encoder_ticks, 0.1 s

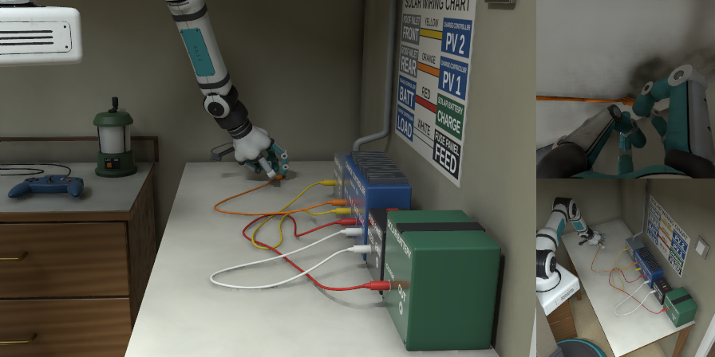R joints -31 81 70 77 -16 -54, 701 316 18, 57 4 -82, 82 6 57, 40, tips 0 28 100, 26 -8 108, 16 23 147, -17 23 147, -25 -8 109. Torso joints 880. Base. Camera -28 -1052 456, 45 85 -28, 89 -46 0
1691,2971,2850,2926,1872,1435,40,0,28,100,26,-8,108,16,23,147,-17,23,147,-25,-8,109,880,0,0,2048

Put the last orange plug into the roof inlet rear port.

1691,2987,2842,2879,1871,1481,40,0,28,100,26,-8,108,17,23,147,-16,22,147,-25,-8,109,880,0,0,2048
